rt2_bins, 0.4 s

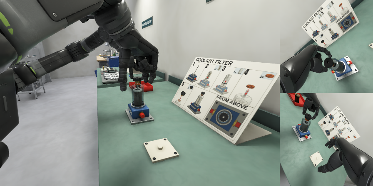R 540 -153 1089, 0 0 -100, 86 50 0, 83, tips 15 -3 125, 24 96 126, 6 96 125, -10 40 66, -21 39 60. L 606 91 1053, 0 0 -100, -100 0 0, 13, tips -3 -28 125, 35 -66 126, 6 -44 70, -10 -42 62, -22 -41 56. Camera 440 -516 1183, 27 91 -32, 96 -29 -3

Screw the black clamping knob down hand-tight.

0 128 128 128 128 128 128 32 128 128 128 128 128 128 128 128 128 128 128 128 128 128 128 128 128 128 128 128 128 182 142 136 128 114 121 128 128 128 128 128 128 128 128 128 128
